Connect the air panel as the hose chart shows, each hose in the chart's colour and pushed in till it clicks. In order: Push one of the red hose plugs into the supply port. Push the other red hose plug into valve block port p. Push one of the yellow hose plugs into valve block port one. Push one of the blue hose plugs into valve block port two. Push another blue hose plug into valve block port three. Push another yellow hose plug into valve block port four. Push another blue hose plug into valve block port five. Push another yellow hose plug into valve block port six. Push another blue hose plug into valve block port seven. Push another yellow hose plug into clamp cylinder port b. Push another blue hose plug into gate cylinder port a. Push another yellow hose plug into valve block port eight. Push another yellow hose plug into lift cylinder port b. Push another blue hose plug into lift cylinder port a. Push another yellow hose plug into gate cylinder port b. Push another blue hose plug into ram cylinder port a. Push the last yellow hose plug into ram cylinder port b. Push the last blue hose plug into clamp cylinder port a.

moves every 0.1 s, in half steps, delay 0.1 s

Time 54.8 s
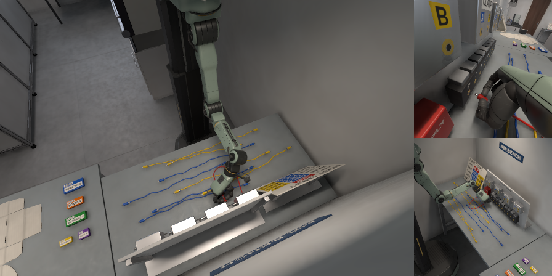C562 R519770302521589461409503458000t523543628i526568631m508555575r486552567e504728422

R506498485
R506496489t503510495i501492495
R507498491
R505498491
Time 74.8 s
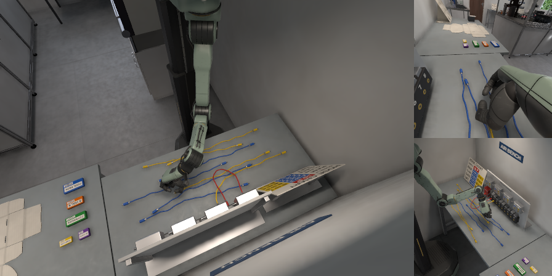C562 R454755309504590458402513518005t522539629i524574631m508553589r486548580e489726414

hold
B502500498
B512500491
B525500480
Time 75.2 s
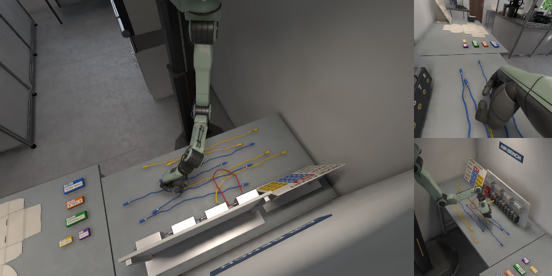C562 R454755309504590458402513518005t522539629i524574631m508553589r486548580e489726414

R501504494 B537499471
B545499464
B548498463
B544499465
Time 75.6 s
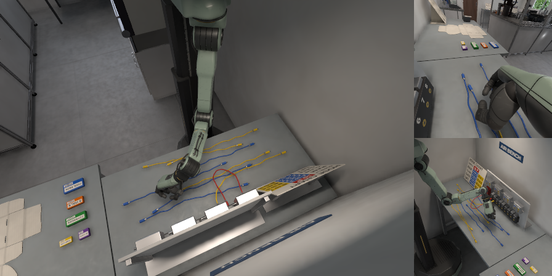C562 R447755299500590457404512526005t522539629i524574631m508553589r486548580e491726401

B535499473
B523500481
R501496506
hold
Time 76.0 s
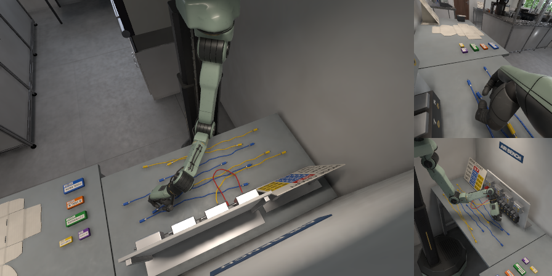C562 R440756288496591458407512534005t522539629i524574631m508553589r486548580e493726386

hold
hold
hold
hold
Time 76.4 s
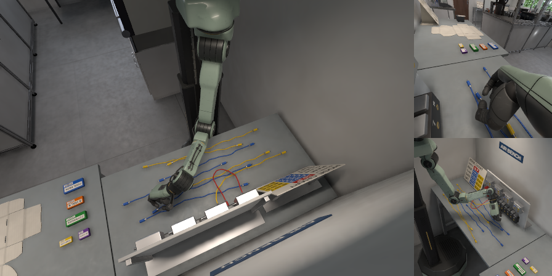C562 R440755290496590457407513534005t522539629i524574631m508553589r487548580e493726386

hold
hold
R469514485500510502500t501498500i500501499
R440532467502520502500
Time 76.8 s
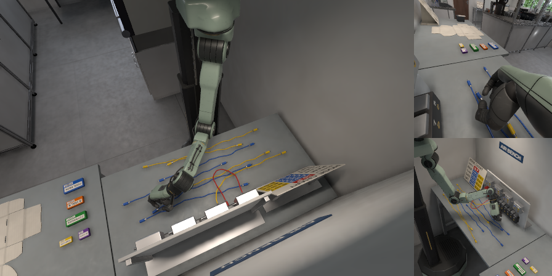C562 R440755289496590458407512534005t522539629i524574631m508553589r486548580e493726386

R429538461502522502500
R429536461503522504500i500501500
R436534468501522504500
R445532475501520504500
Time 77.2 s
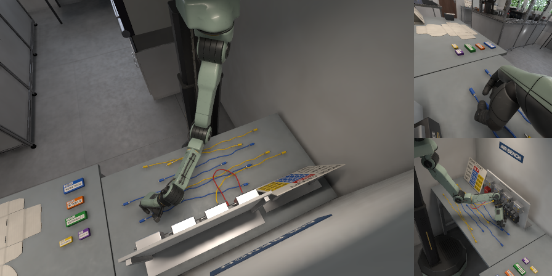C562 R426763281489591460413510549008t523537629i524575630m508553589r486548580e487719374

R458538479501518504500
R466544481501516504500
R480536489500510502500
R491514497
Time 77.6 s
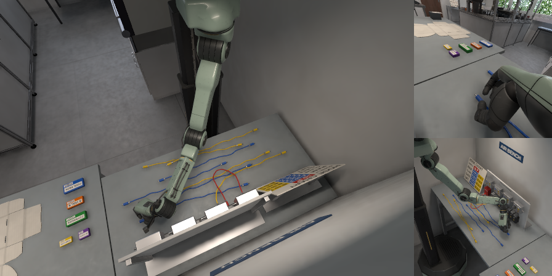C562 R415772276481591463420508560008t523537629i524575630m508553589r486548580e481710363

hold
R500498502
hold
hold
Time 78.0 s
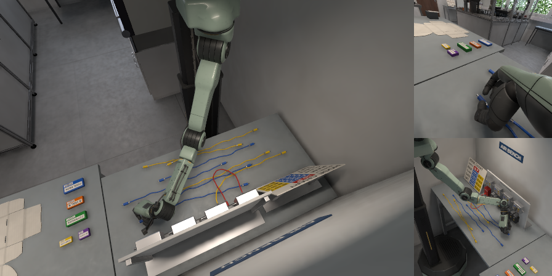C562 R414773276480591463421508561008t523537629i524575630m508553589r487548580e481709361

R496510503
R489522508502500500500
R487528508502498502500
R494526503
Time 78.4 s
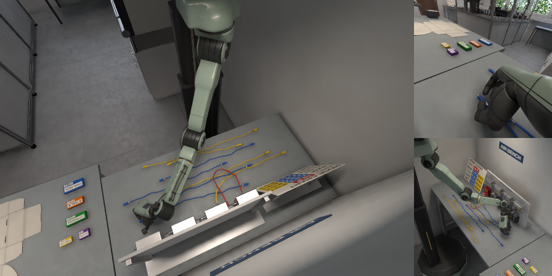C562 R413776277480591464421507561008t523537629i524575630m508553589r486548580e480708361

R500520500500500500500
R500514500
R500508500
R500504500
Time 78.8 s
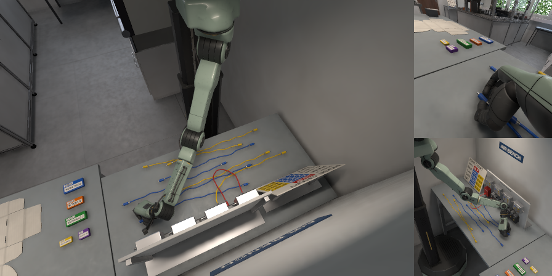C562 R412781277480591464421507561008t523537629i524575630m508553589r487548580e479707360

hold
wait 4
R502502502
Ri500500501
hold
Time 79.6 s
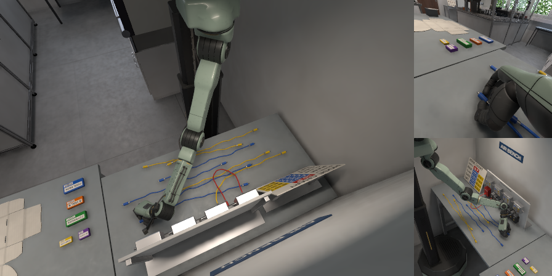C562 R412781277480591464421507561008t523537629i524575630m508553589r486548580e479707360

R500500500
hold
Rt500503500i500496500
Rt499504500i500495500
R500502500i500495500
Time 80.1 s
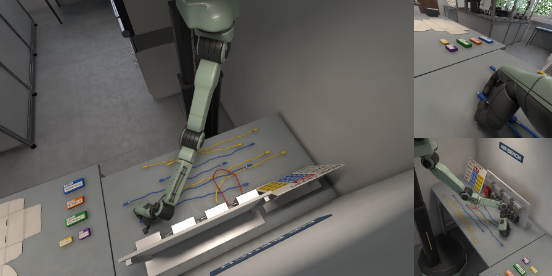C562 R412781277480591464421507561007t523537629i524574631m508553589r487548580e479707360

Rt500499500i500499500
Rt501507496i501492496m500500499r500500498
Rt502516492i503485491m500500496r500500496
Rt503521488i504481488
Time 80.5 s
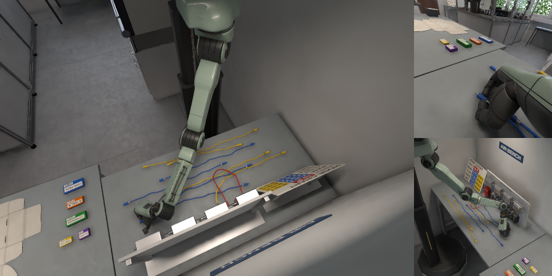C562 R412781277480591464421507561003t522540628i524570630m508553589r486548579e479707360

Rt503515493i503487492m500500496r500500496
R500486500500494498500t502512495i502489494m500500496r500500497
R500466502498486498500t502508498i501492497m500500496r500500497
R507454505498480498500i499492496m500500496r500501497
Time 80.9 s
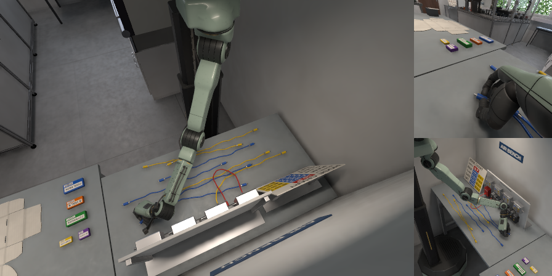C562 R413780277481591464420507559000t522543627i527568629m508553584r487548574e479708361

R524452512500480498500t503509496i502490495m500500496r500501497
R539454516500482498500t503512494i502488493r500501497
R552464522499480496500t503515492i502486491m500500497r500501497
R574480528497474496500t503517491i502484490m500501497r500501497
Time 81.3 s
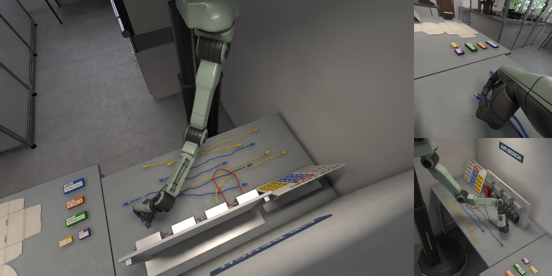C562 R418770279488591461412509547000t522543627i526568630m508553579r486549571e483717371

R589494534497470496500t504519490i501482488r500501498
R593506537499470496500t505520488i497482488r500502498
R593510535499470496500
R593504533499472496500
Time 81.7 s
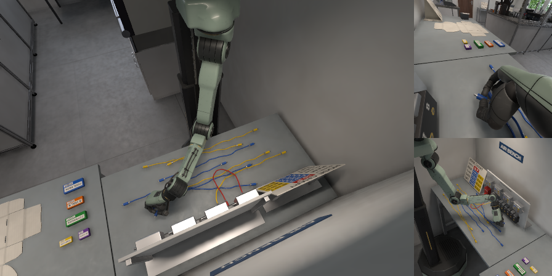C562 R436768286499591458405512528000t521543628i525568630m508554576r486551568e491726387

R592496531499474494500
R592494531497470494500
R595496533497468494500
R597496533499468494500
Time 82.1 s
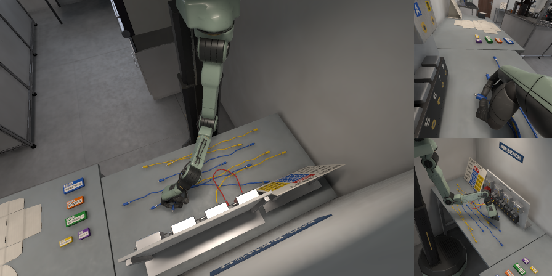C562 R457767293510590458401514507000t522543627i525568630m508554576r486552567e498731401

R598494530499468494500
R598488528499470494500
R596484527499470494500
R592484519499470494500
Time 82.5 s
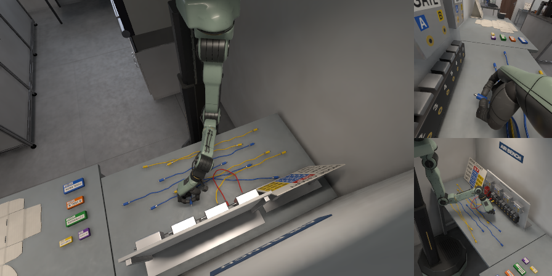C562 R478765300522589461403517484000t522543627i525568630m508554576r486552567e502734414

R582494503499470494500
R559514476499474494500
R535526464499480496500
R514518475
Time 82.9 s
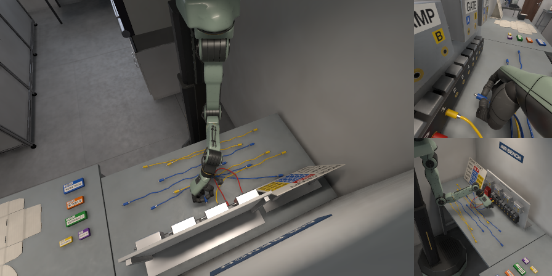C562 R496764301533588466409520464000t522543627i525568630m508554576r486552567e503734418

R503506491500496498500
Rt505519490i503482488
Rt505515493i502485491m500501499
Rt505511495i502489494m500501498r500501498
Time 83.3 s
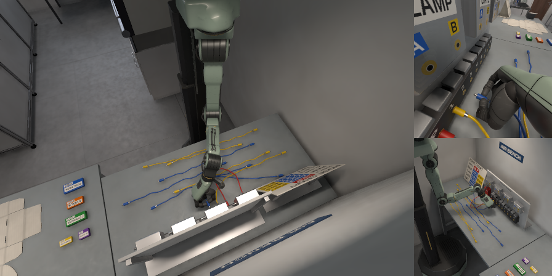C562 R498766298535588468411521459000t522543628i525568630m508554576r486552567e503734416

Rt504507497i500492495r500500499
R503502495i499491494
R510512484m500499501r500500501
R511520472500502500500i501492495r500500501
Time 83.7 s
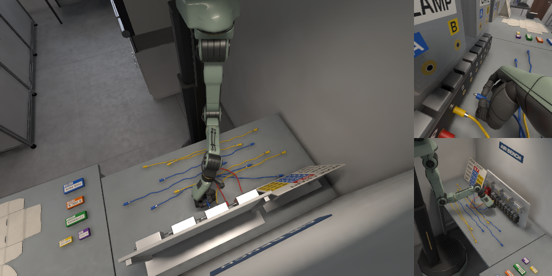C562 R498767298535588468411521459000t524543628i525568630m508555574r486552566e503734415

R510516472
R509506478t503511495i502490494
R508502487t503510495i502491495
R506498489t502508496i501492496
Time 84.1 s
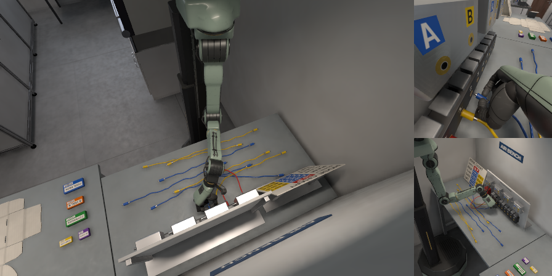C562 R500770292535588468411521460000t524543628i525568630m508554575r486552567e503733411

R504498489
R504498489t502509496i501491495
R504494489t503512494i502489493
R504492489t504514493i503487492
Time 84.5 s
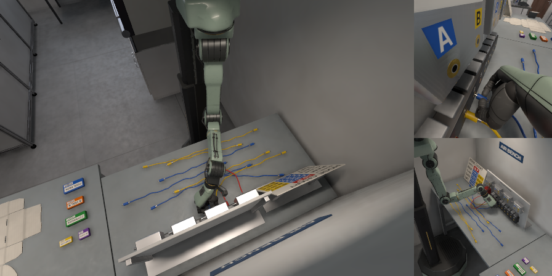C562 R501770290535588468411521460000t523543628i525568630m508554575r486552567e504733409

R507488491t504516492i503485491
R509486490t504518490i504483489
R508486488t504520489i502480486
Rt505519489
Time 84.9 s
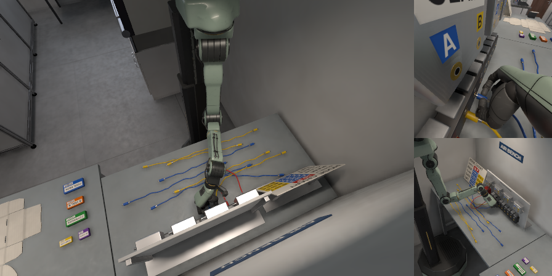C562 R501769290535588468411521460000t523544628i526568631m508554575r486552567e504733408

hold
Ri504480486
R507492491
R510488486
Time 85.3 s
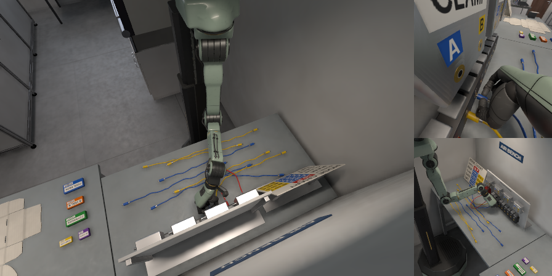C562 R501769290535588468411521460000t523544628i525568631m508554575r486552567e504733408

R513486482
R514488477t502519488
R516490477
R513490482
